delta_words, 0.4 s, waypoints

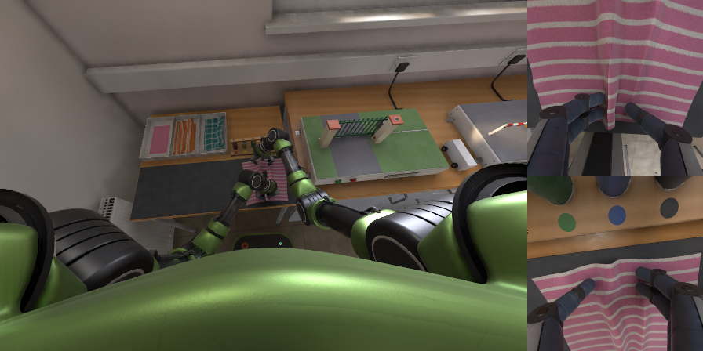R -6 860 461, 0 100 0, 100 0 7, 53, tips 0 -36 146, 12 35 147, -12 35 147. L 17 860 271, -1 100 0, 100 1 7, 26, tips 0 21 145, 12 -22 146, -12 -23 146. Base. Head -3 66. Camera 877, 0 91 41, 100 0 0

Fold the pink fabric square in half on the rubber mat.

R down 2 tipaway 0 close 2t500502499i500498499m500498499 L down 3 tipaway 0 open 7t500507502i500499500m500498501 B500500500 E500499
